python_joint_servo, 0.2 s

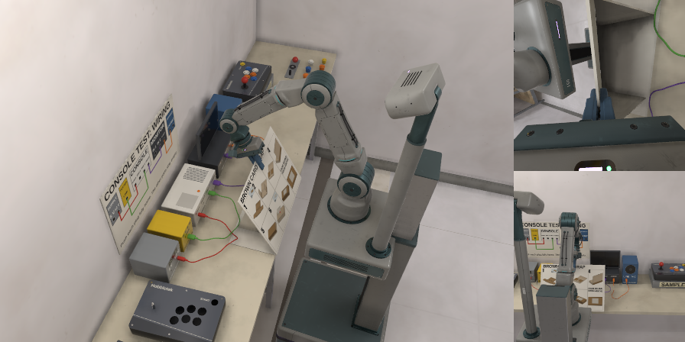R joints 3 22 6 108 -2 80 -88, 416 13 235, -50 -2 -87, 87 4 -50, 3. Torso joints 595. Base. Camera 28 1195 1505, 22 -66 -72, -94 -33 1
arm.servo_j([0.052, 0.385, 0.112, 1.888, -0.031, 1.396, -1.543])
arm.gripper.move(0.003)
torso.move(0.595)
base.move(0.000, 0.000, 0.000)

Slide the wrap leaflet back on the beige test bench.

arm.servo_j([0.044, 0.396, 0.103, 1.868, -0.030, 1.403, -1.544])
arm.gripper.move(0.000)
